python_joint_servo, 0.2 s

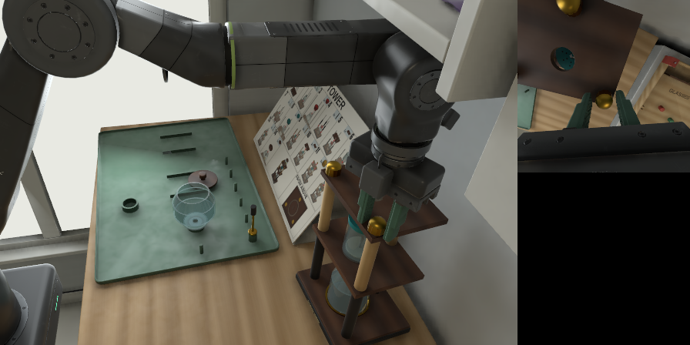R joints 5 45 44 0 90 148, 688 -118 305, 1 0 -100, 46 -89 1, 35. Torso joints 511. Base. Camera 416 -498 734, 19 76 -62, 97 -22 3
arm.servo_j([0.083, 0.794, 0.776, -0.002, 1.563, 2.576])
arm.gripper.move(0.035)
torso.move(0.511)
base.move(0.000, 0.000, 0.000)

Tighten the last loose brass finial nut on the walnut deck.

arm.servo_j([0.086, 0.794, 0.774, 0.002, 1.565, 2.085])
base.move(0.000, 0.000, -0.001)
